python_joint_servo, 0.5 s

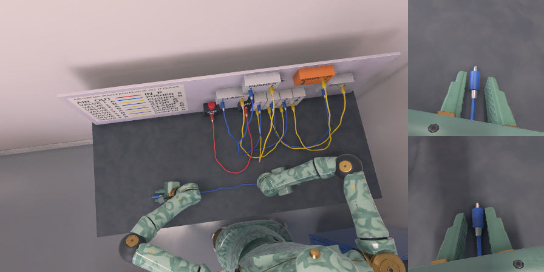R joints 99 3 -124 100 127 -126 47, 406 -139 26, 8 -70 -71, -99 -12 1, 26. L joints 90 65 -116 117 83 -122 9, 407 463 27, 8 70 -71, 99 -12 -1, 26. Torso joints 251. Base. Camera 354 263 1305, 23 -3 -97, -13 -99 0
right.servo_j([1.722, 0.053, -2.168, 1.741, 2.223, -2.204, 0.826])
right.gripper.move(0.026)
left.servo_j([1.563, 1.133, -2.016, 2.038, 1.453, -2.132, 0.163])
left.gripper.move(0.026)
torso.move(0.251)
base.move(0.000, 0.000, 0.000)

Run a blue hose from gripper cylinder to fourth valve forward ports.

right.servo_j([1.692, 0.064, -2.178, 1.728, 2.182, -2.193, 0.815])
left.servo_j([1.532, 1.131, -2.017, 2.010, 1.397, -2.081, 0.135])
